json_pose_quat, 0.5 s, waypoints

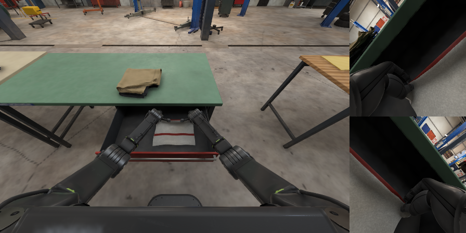R 633 -116 705, 4 -7 -100, 100 0 4, 3, tips 11 28 105, 17 43 106, 3 43 107, -10 39 102, -23 40 92. L 633 109 706, 3 7 -100, -100 0 -3, 1, tips 15 -37 102, 18 -52 107, 3 -49 107, -11 -42 103, -23 -42 92. Base. Head 0 52. Camera 130 0 1384, 62 0 -78, 0 -100 0
{"right": {"position": [0.633, -0.116, 0.705], "rotation": [0.038, 0.706, 0.707, -0.012], "gripper": 0.003, "thumb": [0.011, 0.028, 0.105], "index": [0.017, 0.043, 0.106], "middle": [0.003, 0.043, 0.107], "ring": [-0.010, 0.039, 0.102], "little": [-0.023, 0.040, 0.092]}, "left": {"position": [0.633, 0.109, 0.706], "rotation": [0.037, -0.706, 0.707, 0.013], "gripper": 0.001, "thumb": [0.015, -0.037, 0.102], "index": [0.018, -0.052, 0.107], "middle": [0.003, -0.049, 0.107], "ring": [-0.011, -0.042, 0.103], "little": [-0.023, -0.042, 0.092]}, "base": [0.000, 0.000, 0.000], "head": [0.001, 0.899]}

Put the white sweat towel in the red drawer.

{"right": {"position": [0.644, -0.115, 0.688], "rotation": [0.032, 0.706, 0.708, -0.019], "gripper": 0.000, "thumb": [0.019, 0.070, 0.081], "index": [0.015, 0.020, 0.093], "middle": [0.005, 0.028, 0.099], "ring": [-0.011, 0.038, 0.103]}, "left": {"position": [0.644, 0.109, 0.688], "rotation": [0.033, -0.706, 0.707, 0.018], "gripper": 0.000, "thumb": [0.018, -0.065, 0.084], "index": [0.016, -0.026, 0.095], "middle": [0.004, -0.035, 0.099], "ring": [-0.010, -0.041, 0.103]}, "head": [-0.002, 0.899]}
